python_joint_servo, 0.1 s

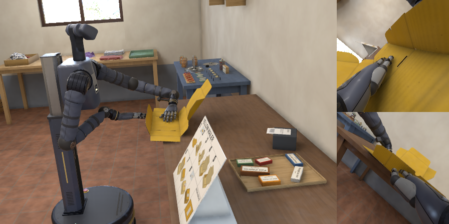R joints -20 5 -57 125 124 59 -135, 325 53 773, 45 10 -89, 87 18 46, 38, tips 59 94 70, 27 144 97, 4 151 103, -19 147 96, -40 123 85. L joints 55 31 -67 58 121 -76 -96, 542 126 745, -8 -31 -95, 24 92 -32, 30, tips 57 -104 74, 26 -144 97, 4 -153 102, -17 -143 100, -40 -123 85. Torso joints 631. Base. Camera 457 -2010 1517, 4 95 -31, 100 -6 -6
right.servo_j([-0.347, 0.088, -0.994, 2.174, 2.161, 1.021, -2.364])
right.gripper.move(0.038)
right.move_thumb(0.059, 0.094, 0.070)
right.move_index(0.027, 0.144, 0.097)
right.move_middle(0.004, 0.151, 0.103)
right.move_ring(-0.019, 0.147, 0.096)
right.move_little(-0.040, 0.123, 0.085)
left.servo_j([0.964, 0.546, -1.164, 1.004, 2.108, -1.325, -1.677])
left.gripper.move(0.030)
left.move_thumb(0.057, -0.104, 0.074)
left.move_index(0.026, -0.144, 0.097)
left.move_middle(0.004, -0.153, 0.102)
left.move_ring(-0.017, -0.143, 0.100)
left.move_little(-0.040, -0.123, 0.085)
torso.move(0.631)
base.move(0.000, 0.000, 0.000)

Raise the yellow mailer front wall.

right.servo_j([-0.269, 0.118, -0.986, 2.189, 2.267, 1.058, -2.398])
right.gripper.move(0.043)
right.move_middle(0.000, 0.159, 0.093)
right.move_ring(-0.019, 0.152, 0.089)
left.servo_j([0.969, 0.546, -1.188, 1.014, 2.071, -1.313, -1.667])
left.gripper.move(0.012)
left.move_thumb(0.055, -0.105, 0.074)
left.move_index(0.030, -0.134, 0.106)
left.move_middle(0.007, -0.143, 0.112)
left.move_ring(-0.017, -0.145, 0.098)
left.move_little(-0.040, -0.124, 0.085)
torso.move(0.630)
